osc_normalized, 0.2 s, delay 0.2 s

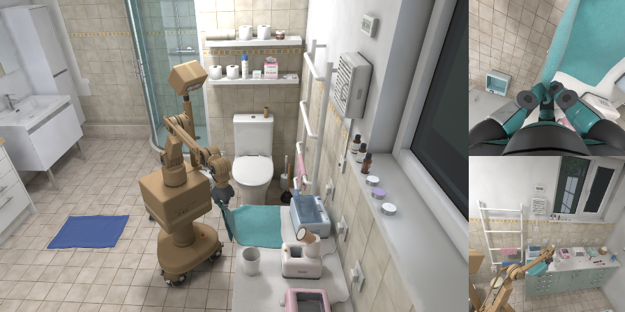R 658 -87 223, 0 0 -100, 77 64 0, 2, tips 0 -9 119, 12 7 121, -10 6 120. Camera 1516 -714 1164, -65 54 -54, 65 76 -4

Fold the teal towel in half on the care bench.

[0.000, 0.000, 0.000, 0.000, 0.000, 0.000, 0.86, 0.000, 0.000, 0.000, 0.000, 0.000, 0.000, 0.000, 0.000, 0.000]
